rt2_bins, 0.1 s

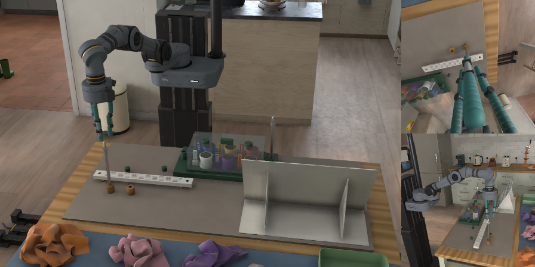R 693 -113 265, 0 0 -100, 51 -86 0, 34. Base. Camera 2205 544 1141, -86 -17 -48, -19 98 -2

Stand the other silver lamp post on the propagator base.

0 128 128 128 128 128 128 188 128 128 128
